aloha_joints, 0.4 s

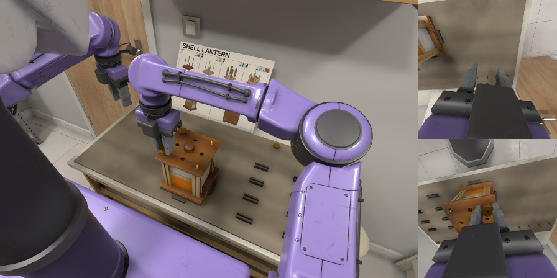R joints 120 0 89 91 -25 -108 -55, 348 116 204, 0 0 -100, 1 100 0, 26. L joints 109 69 94 103 -22 -142 -104, 461 345 217, 0 0 -100, 28 96 0, 44. Torso joints 725. Base. Camera 39 -136 626, 65 26 -71, 40 -92 3
[1.909, 1.208, 1.644, 1.801, -0.389, -2.478, -1.820, 0.47, 2.093, 0.006, 1.552, 1.583, -0.442, -1.888, -0.965, 0.27, 0.725, 0.000, 0.000, 0.000]

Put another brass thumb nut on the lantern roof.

[1.909, 1.208, 1.644, 1.801, -0.389, -2.478, -1.820, 0.47, 2.077, 0.010, 1.541, 1.603, -0.471, -1.862, -0.968, 0.00, 0.725, 0.000, 0.000, 0.000]
